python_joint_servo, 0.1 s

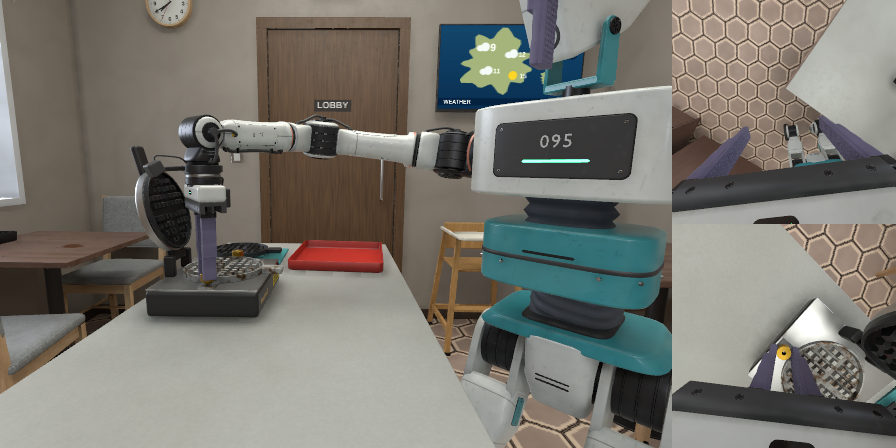R joints 102 54 -105 63 -81 88 -162, 548 -458 89, 0 0 -100, -18 -98 0, 26. L joints 130 22 -95 62 -60 115 -134, 476 157 387, 0 0 -100, 0 -100 0, 128. Torso joints 334. Base. Camera 829 217 290, -67 -73 -15, -74 67 1
right.servo_j([1.780, 0.936, -1.838, 1.092, -1.418, 1.536, -2.828])
right.gripper.move(0.026)
left.servo_j([2.274, 0.376, -1.661, 1.087, -1.045, 2.012, -2.340])
left.gripper.move(0.128)
torso.move(0.334)
base.move(0.000, 0.000, 0.000)

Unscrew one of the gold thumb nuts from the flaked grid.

right.servo_j([1.774, 0.931, -1.837, 1.075, -1.411, 1.540, -2.831])
right.gripper.move(0.041)
